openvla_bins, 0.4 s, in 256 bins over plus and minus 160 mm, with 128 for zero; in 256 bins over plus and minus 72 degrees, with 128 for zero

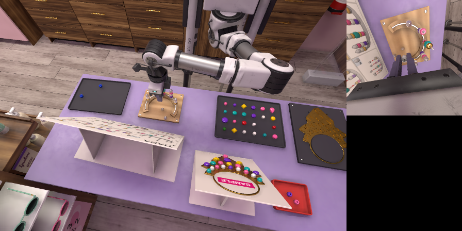R -53 -78 742, 1 50 87, 18 -85 49, 14. Base. Camera 714, -1 -49 -87

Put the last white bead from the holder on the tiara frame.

132 78 136 128 128 128 21 128 128 128
